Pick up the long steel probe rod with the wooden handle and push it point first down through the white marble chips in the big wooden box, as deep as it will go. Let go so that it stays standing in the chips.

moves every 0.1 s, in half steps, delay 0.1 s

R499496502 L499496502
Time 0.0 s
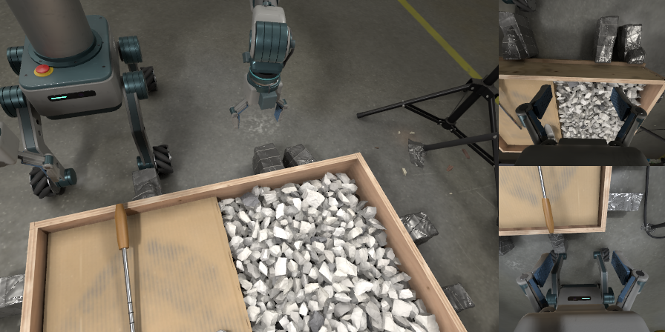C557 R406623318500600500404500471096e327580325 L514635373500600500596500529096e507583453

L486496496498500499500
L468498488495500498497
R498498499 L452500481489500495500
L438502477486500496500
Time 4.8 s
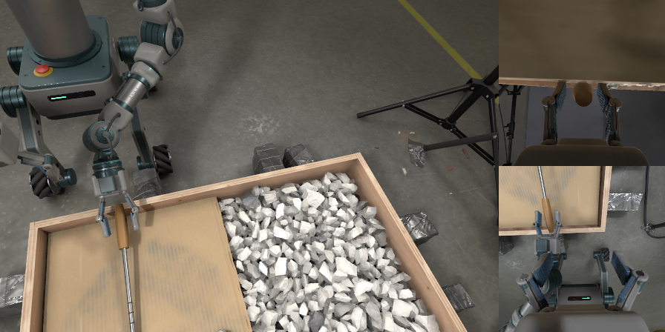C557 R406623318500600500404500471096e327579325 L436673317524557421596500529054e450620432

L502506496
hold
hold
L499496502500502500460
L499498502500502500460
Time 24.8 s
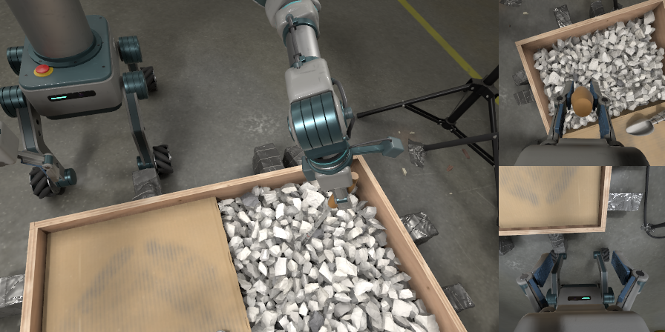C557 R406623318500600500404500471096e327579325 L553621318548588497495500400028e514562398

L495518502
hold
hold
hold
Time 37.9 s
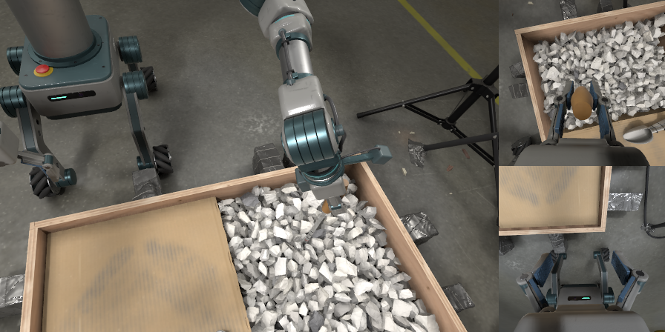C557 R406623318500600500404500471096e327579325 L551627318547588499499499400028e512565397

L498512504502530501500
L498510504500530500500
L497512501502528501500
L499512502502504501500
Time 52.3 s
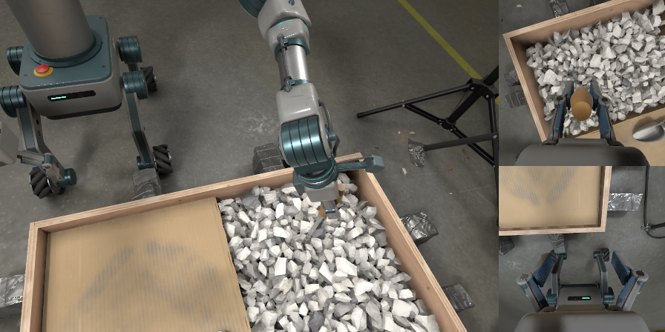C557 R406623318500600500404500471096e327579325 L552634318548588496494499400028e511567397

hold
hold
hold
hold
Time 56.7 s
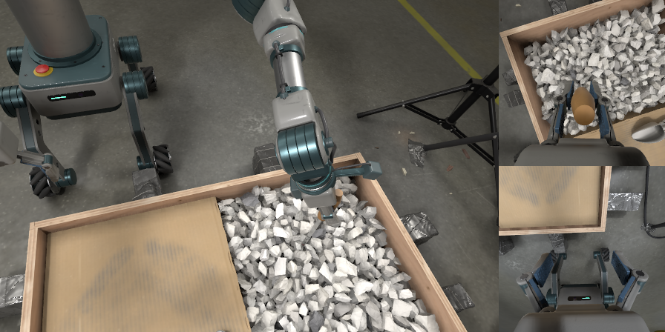C557 R406623318500600500404500471096e327579325 L551635316548588497494499400028e509568395

L495508502
L495504502
L495500502
L495496502499500502508
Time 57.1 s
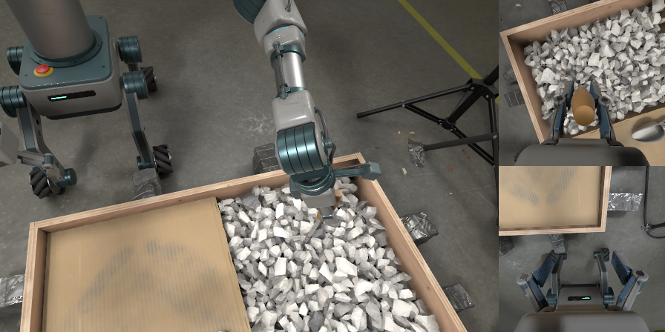C557 R406623318500600500404500471096e327579325 L550635316548588497494500400028e510568395

hold
L496496500500500500515
L496496500500500500504
L497498503500500500504
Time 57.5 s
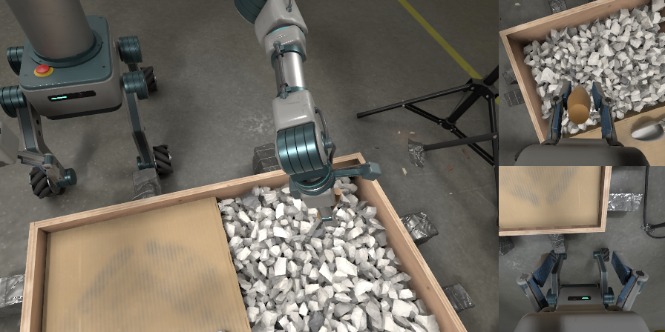C557 R406623318500600500404500471096e327579325 L550635316547588497494500400043e510568395

hold
hold
hold
hold
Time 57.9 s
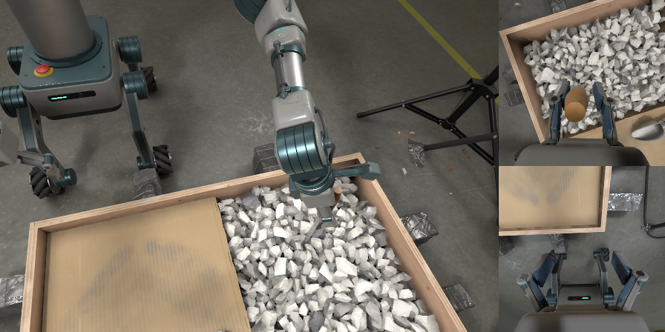C557 R406623318500600500404500471096e327579325 L550635316547588497494500400041e510568395

hold
L499498502
L499500502
hold
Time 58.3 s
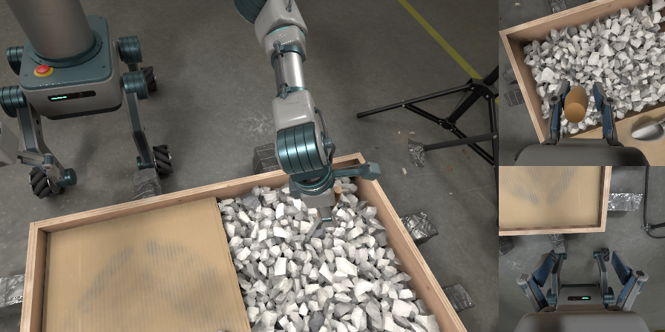C557 R406623318500600500404500471096e327579325 L550635316547588497494500400041e510568395

hold
hold
hold
hold
hold
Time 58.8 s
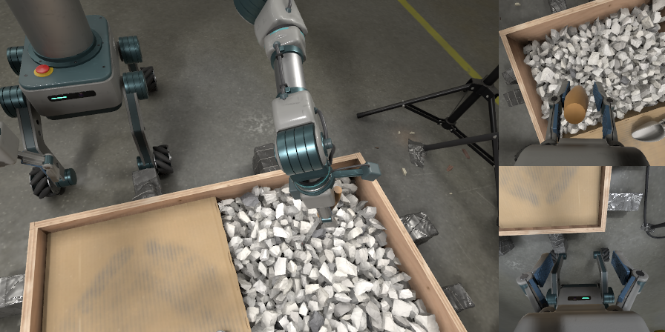C557 R406623318500600500404500471096e327579325 L550635316547588497494500400041e510568395

hold
hold
hold
hold
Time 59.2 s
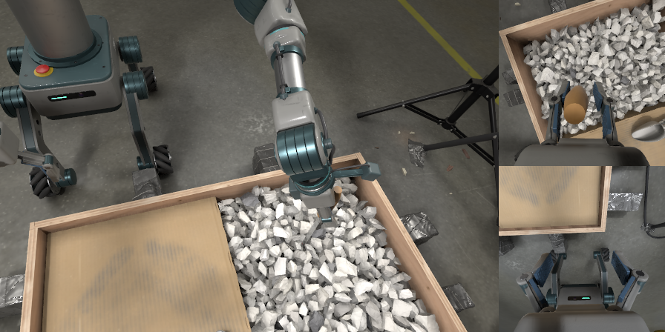C557 R406623318500600500404500471096e327579325 L550635316547588497494500400041e510568395

hold
hold
hold
hold
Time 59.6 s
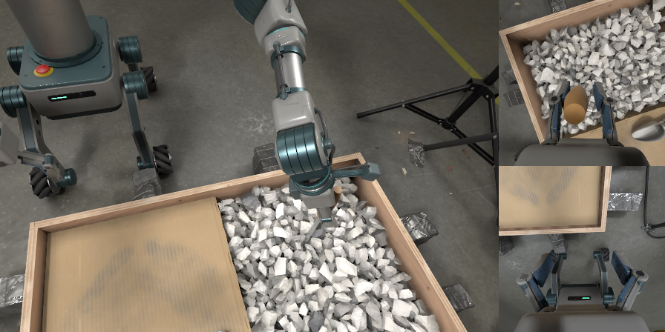C557 R406623318500600500404500471096e327579325 L550635316547588497494500400041e510568395

hold
hold
hold
hold
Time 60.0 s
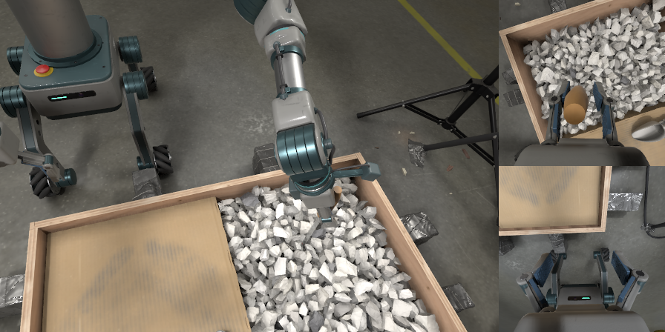C557 R406623318500600500404500471096e327579325 L550635316547588497494500400041e510568395

hold
hold
hold
hold
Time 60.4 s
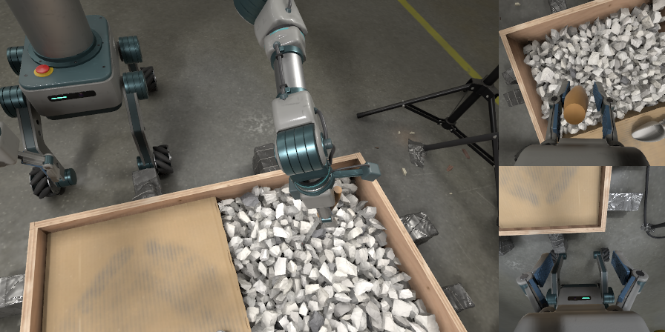C557 R406623318500600500404500471096e327579325 L550635316547588497494500400041e510568395

hold
hold
hold
hold
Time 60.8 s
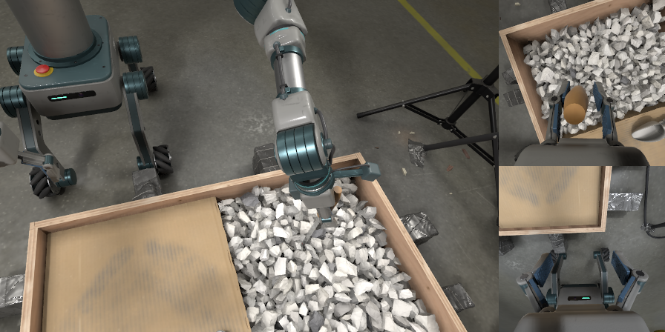C557 R406623318500600500404500471096e327579325 L550635316547588497494500400041e510568395

hold
hold
hold
hold
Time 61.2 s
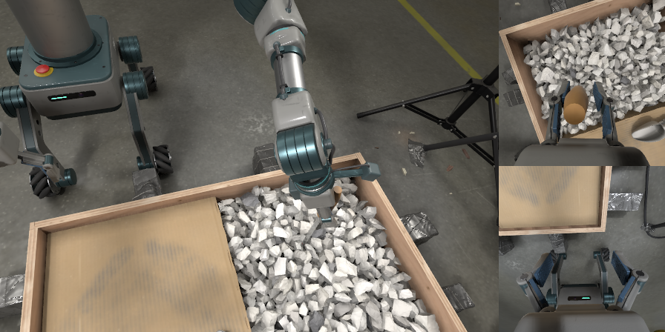C557 R406623318500600500404500471096e327579325 L550635316547588497494500400041e510568395

hold
hold
hold
hold
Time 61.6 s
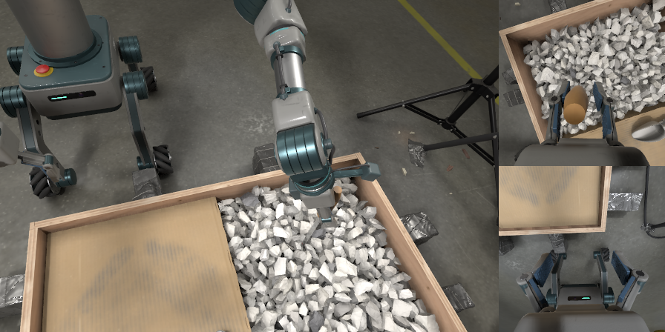C557 R406623318500600500404500471096e327579325 L550635316547588497494500400041e510568395

hold
hold
hold
hold
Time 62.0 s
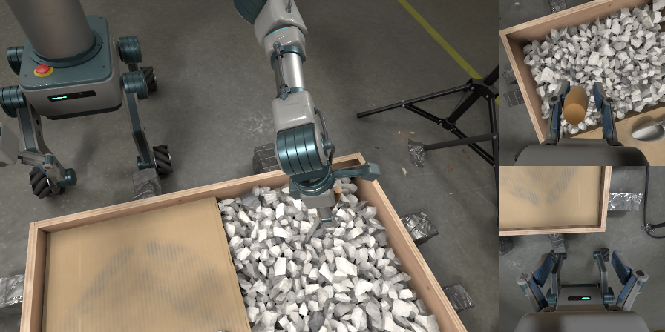C557 R406623318500600500404500471096e327579325 L550635316547588497494500400041e510568395

hold
hold
hold
hold
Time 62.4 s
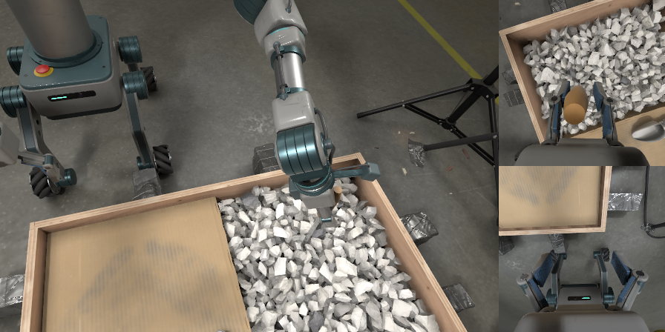C557 R406623318500600500404500471096e327579325 L550635316547588497494500400041e510568395

hold
hold
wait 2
L499494502500500500507
hold
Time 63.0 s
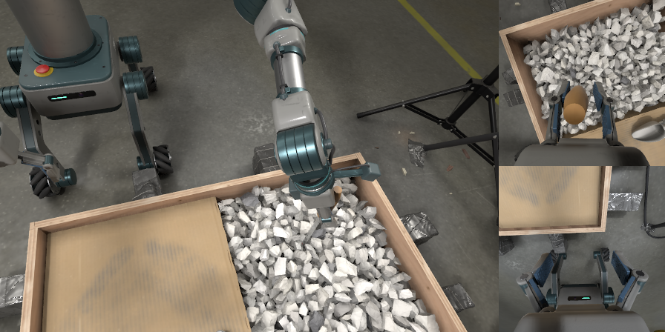C557 R406623318500600500404500471096e327579325 L550635316547588497494500400041e510568395

hold
L497496503
L497496503500500500508
hold
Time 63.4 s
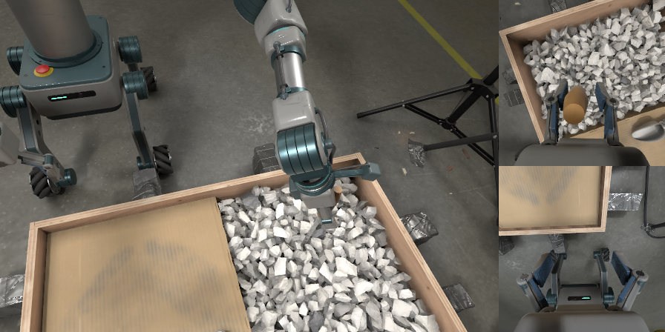C557 R406623318500600500404500471096e327579325 L550635316547588497494500400050e510568395

hold
hold
L499496502500500500510
hold
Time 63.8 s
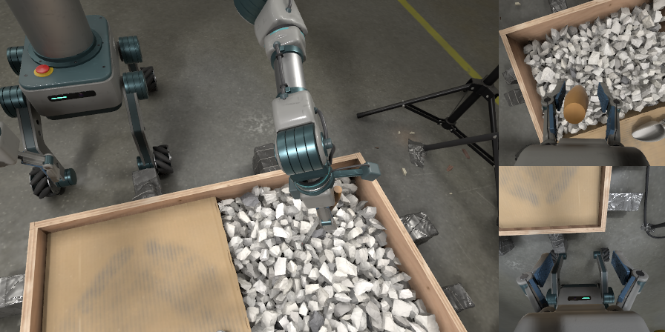C557 R406623318500600500404500471096e327579325 L550635316547588497494500400056e510568395

hold
L497494501
L497494501500500500509
hold
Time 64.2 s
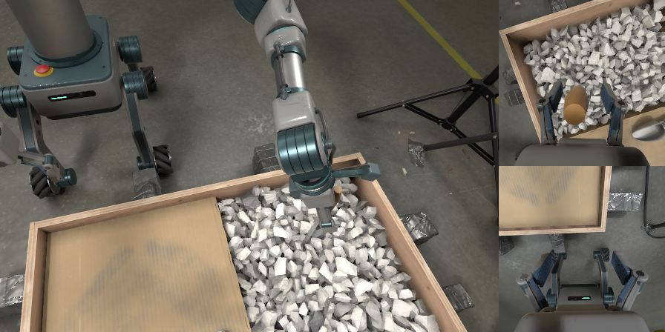C557 R406623318500600500404500471096e327579325 L550635316547588497494500400068e510568395

hold
hold
L499496502500500500512
hold
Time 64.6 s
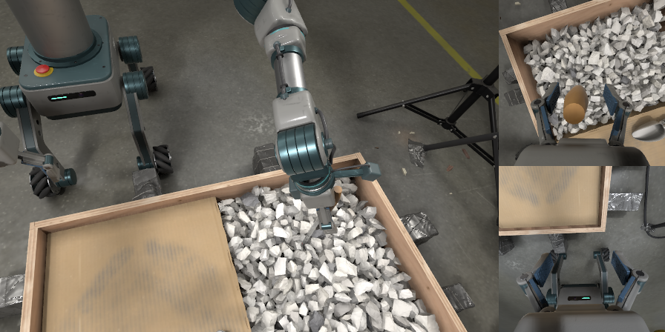C557 R406623318500600500404500471096e327579325 L550635316547588497494500400077e510568395

hold
hold
L497494501501500498509
hold
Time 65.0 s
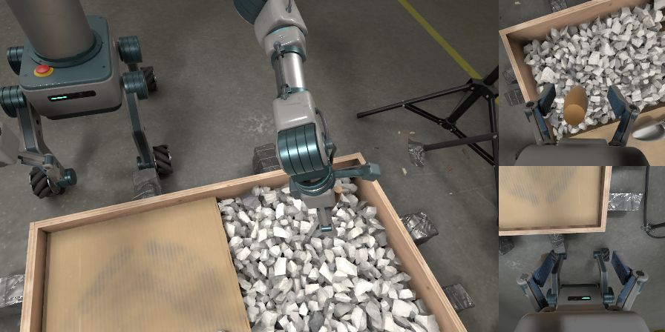C557 R406623318500600500404500471096e327579325 L550635316547588497494500400087e510568395

hold
hold
hold
hold
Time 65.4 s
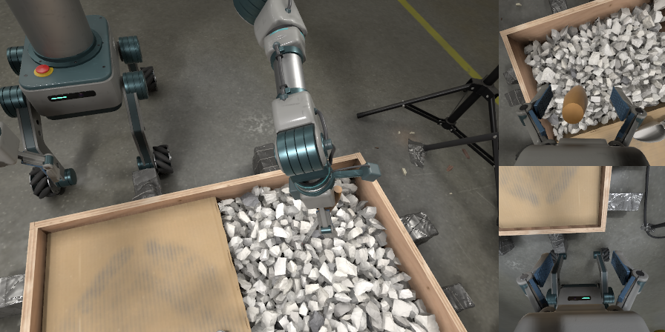C557 R406623318500600500404500471096e327579325 L550635316547588498494500400096e509568395

hold
hold
hold
L499494502
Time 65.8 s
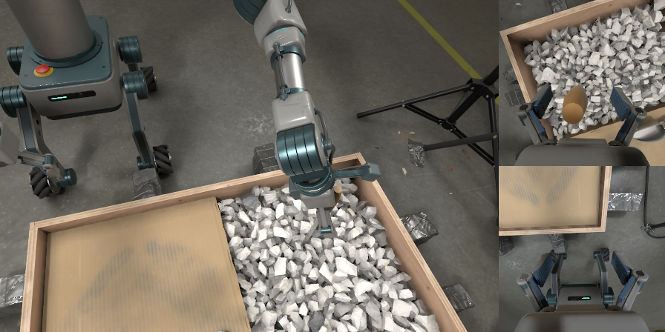C557 R406623318500600500404500471096e327579325 L550635316547588498494500400096e509568395

hold
hold
L497494501
hold
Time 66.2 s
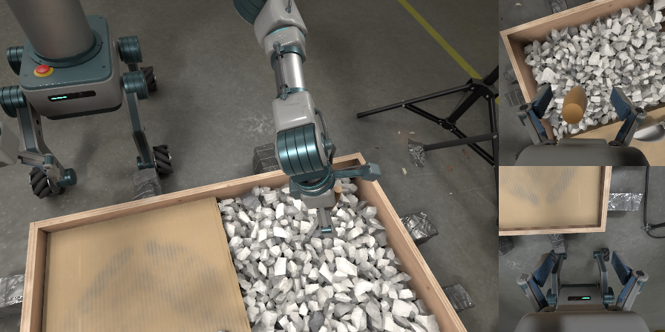C557 R406623318500600500404500471096e327579325 L550635316547588498494500400096e510568395

hold
hold
hold
hold
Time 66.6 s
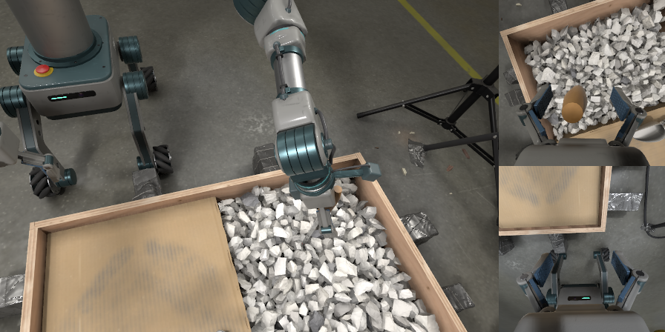C557 R406623318500600500404500471096e327579325 L550635316547588498494500400096e509568395

hold
hold
hold
hold
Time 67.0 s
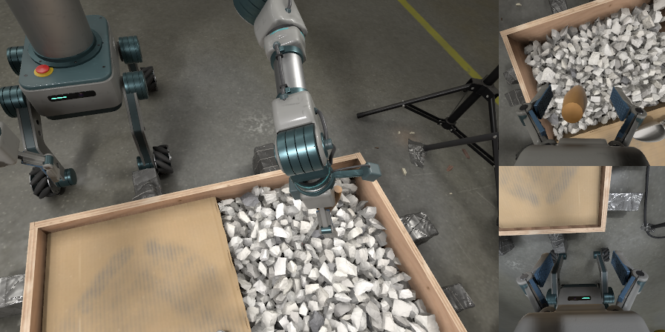C557 R406623318500600500404500471096e327579325 L550635316547588498494500400096e509568395

hold
hold
hold
hold
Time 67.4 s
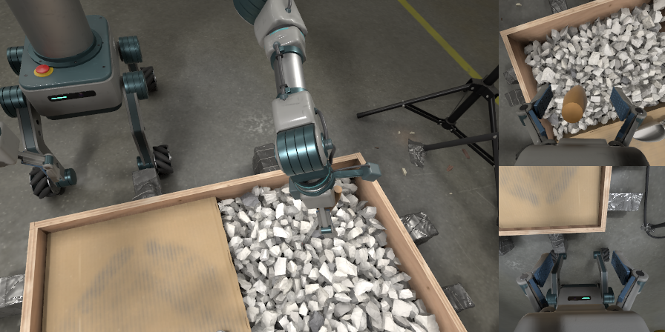C557 R406623318500600500404500471096e327579325 L550635316547588498494500400096e509568395

hold
hold
hold
hold
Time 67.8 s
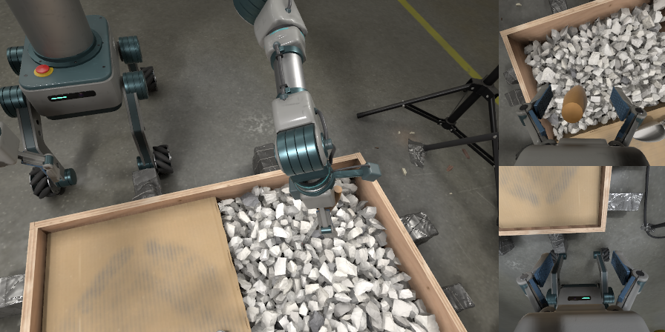C557 R406623318500600500404500471096e327579325 L550635316547588498494500400096e509568395

hold
hold
hold
hold
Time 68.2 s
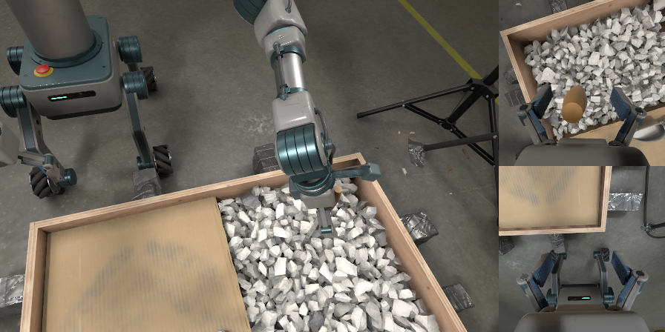C557 R406623318500600500404500471096e327579325 L550635316547588498494500400096e509568395

hold
hold
hold
hold
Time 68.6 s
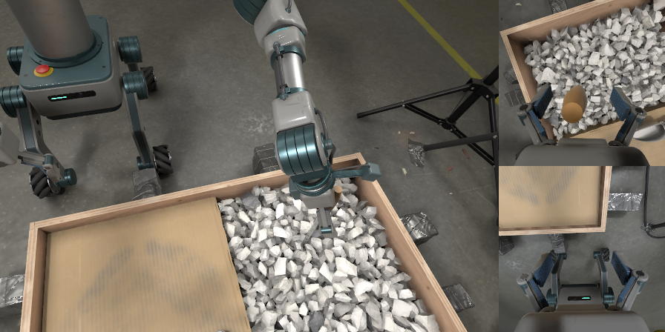C557 R406623318500600500404500471096e327579325 L550635316547588498494500400096e509568395

hold
hold
hold
hold
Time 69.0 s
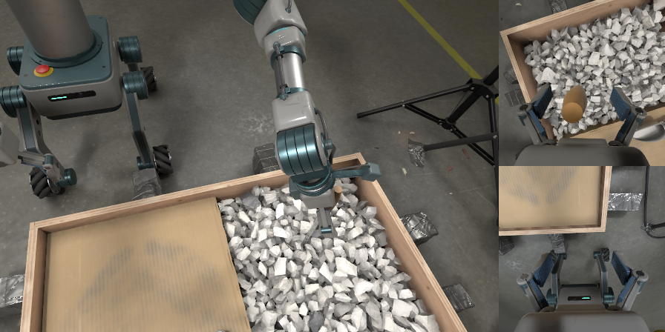C557 R406623318500600500404500471096e327579325 L550635316547588498494500400096e509568395

hold
hold
hold
hold
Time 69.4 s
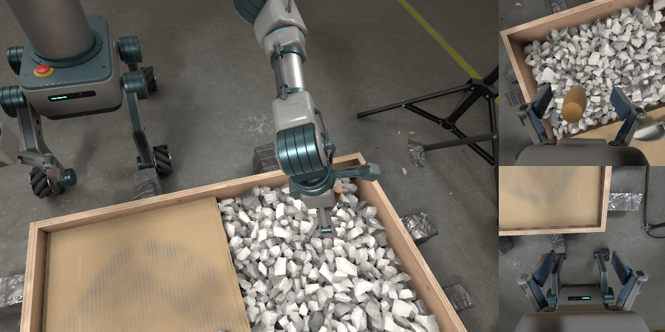C557 R406623318500600500404500471096e327579325 L550635316547588498494500400096e509568395

hold
hold
hold
hold
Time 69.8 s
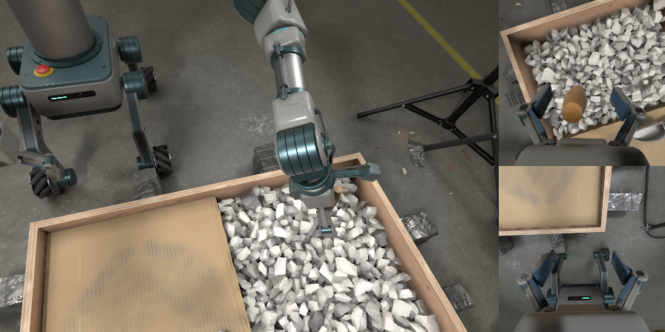C557 R406623318500600500404500471096e327579325 L550635316547588498494500400096e509568395

hold
hold
hold
hold
hold
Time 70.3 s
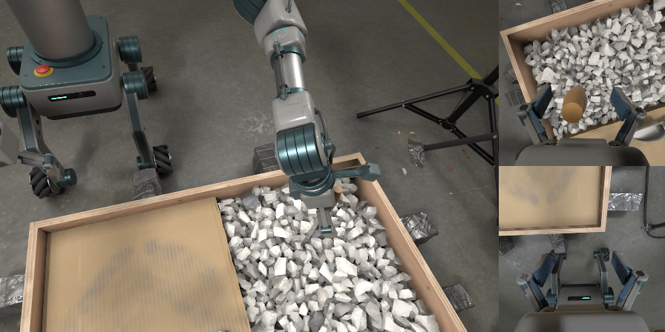C557 R406623318500600500404500471096e327579325 L550635316547588498494500400096e509568395

hold
hold
hold
hold
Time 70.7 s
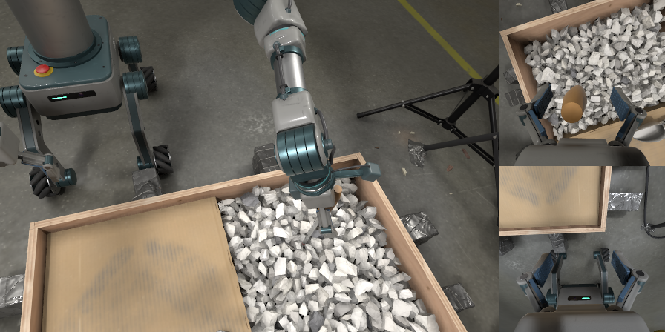C557 R406623318500600500404500471096e327579325 L550635316547588498494500400096e509568395

hold
hold
hold
hold
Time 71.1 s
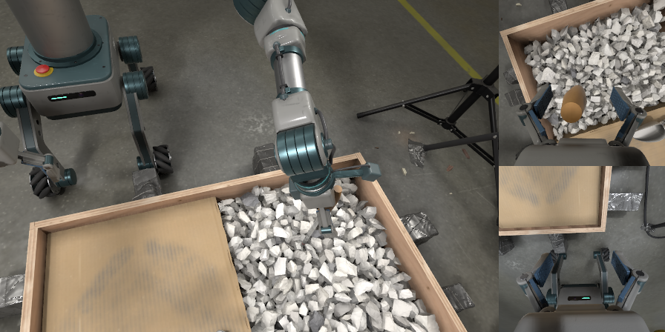C557 R406623318500600500404500471096e327579325 L550635316547588498494500400096e509568395

hold
hold
hold
hold
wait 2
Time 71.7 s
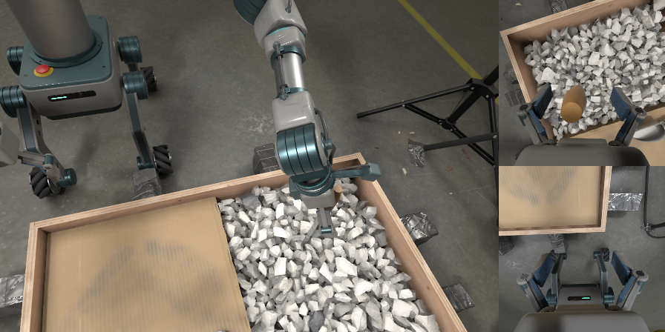C557 R406623318500600500404500471096e327579325 L550635316547588498494500400096e509568395

hold
hold
hold
hold
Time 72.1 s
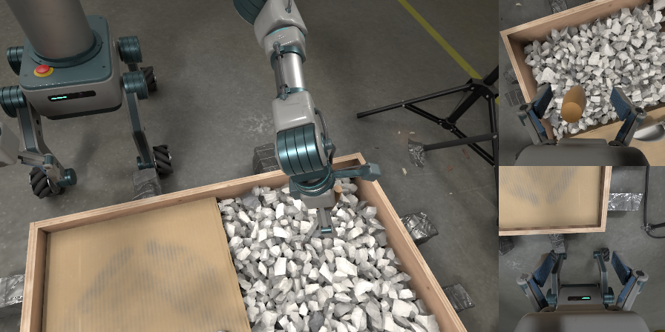C557 R406623318500600500404500471096e327579325 L550635316547588498494500400096e509568395

hold
hold
hold
hold
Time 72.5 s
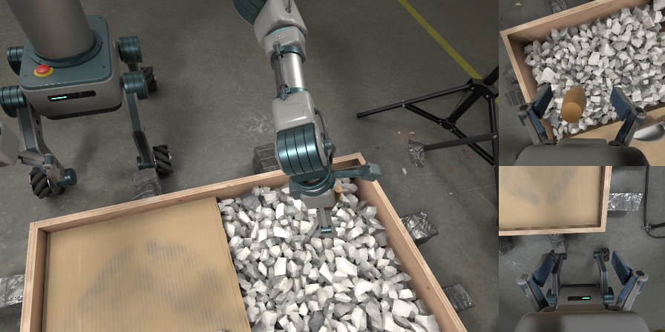C557 R406623318500600500404500471096e327579325 L550635316547588498494500400096e509568395

L490484502
L481472503
L476462505
L472456505e509484504
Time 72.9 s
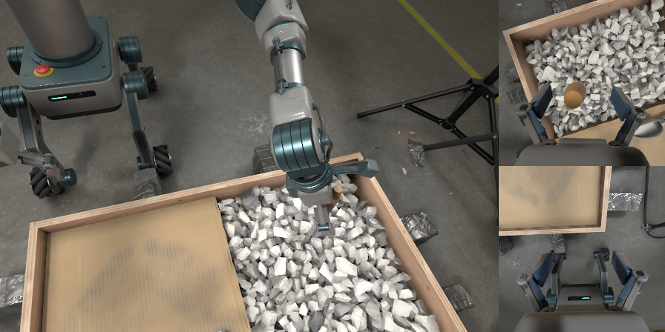C557 R406623318500600500404500471096e327579325 L547631316547588497494500400096e511567397

L465448504
L462442503
L459440504
L459438504
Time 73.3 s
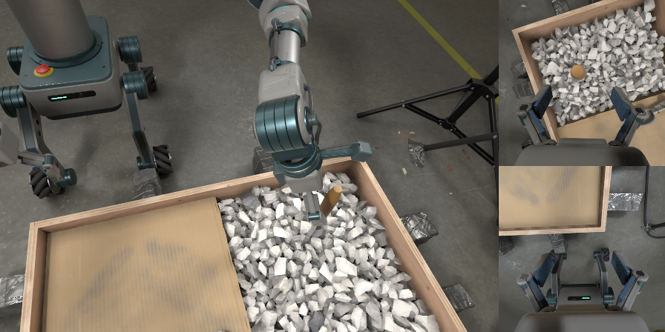C557 R406623318500600500404500471096e327580325 L540621317547588497494500400096e513564398

L459440504
L461442505
L466446503
L469452502
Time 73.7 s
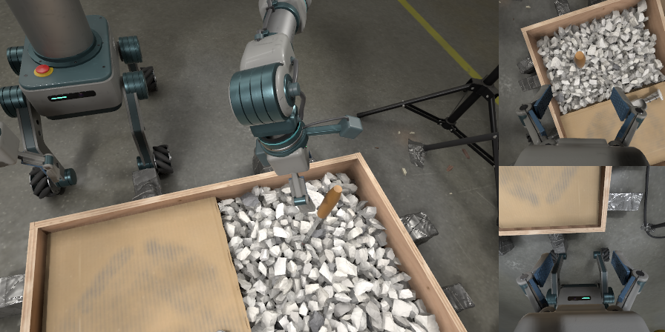C557 R406623318500600500404500471096e327580325 L532609318547588497494500400096e515561399

L473460501
L480470500
L489482500
L496492500
